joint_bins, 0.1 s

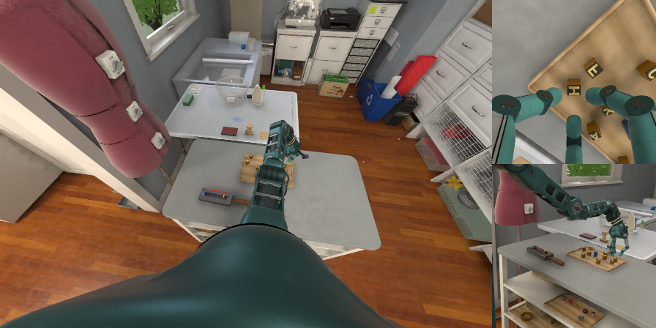R joints 6 50 42 -37 -76 -110, 645 -123 794, 0 0 -100, -32 95 0, 31, tips 0 -24 153, 21 12 152, -20 12 152. Torso joints 610. Base. Camera 102 10 1495, 57 8 -82, 14 -99 0

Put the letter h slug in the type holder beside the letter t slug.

128 128 124 127 131 130 54 128 128 128 128 128 128 128 128 128 128 128 128 128
